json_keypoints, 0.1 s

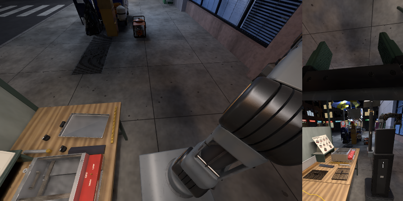R 258 -315 495, 0 0 -100, 0 100 0, 94. Base. Head -8 50. Camera 16 155 802, 64 -9 -77, -14 -99 0
{"arm": {"points": [257.7, -315.4, 615.4, 257.8, -372.4, 495.4, 257.7, -258.4, 495.4]}, "base": [0.0, 0.0, 0.000], "head": [-0.144, 0.874]}

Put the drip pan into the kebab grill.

{"arm": {"points": [257.6, -315.3, 615.5, 257.6, -372.3, 495.5, 257.6, -258.3, 495.5]}, "base": [9.2, 0.2, 0.055]}
